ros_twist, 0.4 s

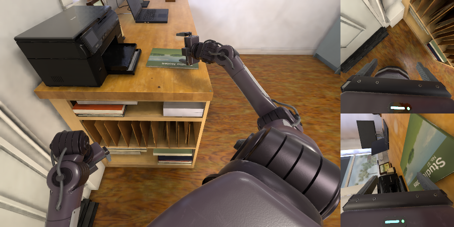R 623 -623 877, 94 -22 -26, -26 5 -97, 109. L 478 -26 661, 18 1 -98, 1 -100 -1, 110. Head -44 46. Camera 111 -59 1206, 50 -48 -72, -69 -72 0

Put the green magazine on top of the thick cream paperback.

right_twist: {linear: {x: 0.206, y: -0.044, z: 0.001}, angular: {x: 0.01, y: 0.00, z: -0.31}}
right_gripper: {position: 0.109}
left_twist: {linear: {x: 0.001, y: -0.001, z: 0.000}, angular: {x: 0.00, y: 0.00, z: 0.00}}
left_gripper: {position: 0.110}
head: {pan: 0.00, tilt: 0.00}
